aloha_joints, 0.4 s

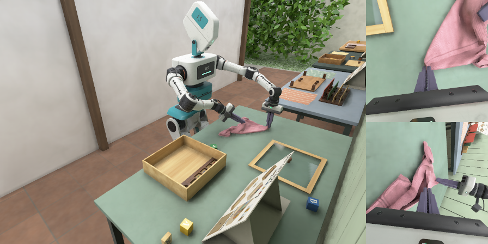R joints 77 32 -116 122 -4 -53 3, 462 25 63, 66 54 -53, 41 33 85, 2. L joints 79 16 -88 52 82 -83 -53, 600 153 27, 0 0 -100, -100 -2 0, 3. Torso joints 360. Base. Camera 1051 -1226 801, -60 64 -48, 74 67 -3
[1.379, 0.284, -1.537, 0.900, 1.439, -1.446, -0.929, 0.02, 1.338, 0.563, -2.021, 2.133, -0.062, -0.930, 0.049, 0.02, 0.360, 0.000, 0.000, 0.000]

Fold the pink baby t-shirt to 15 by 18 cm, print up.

[1.379, 0.284, -1.537, 0.900, 1.439, -1.446, -0.930, 0.01, 1.341, 0.574, -2.003, 2.141, -0.029, -0.925, 0.070, 0.00, 0.360, 0.000, 0.000, 0.000]
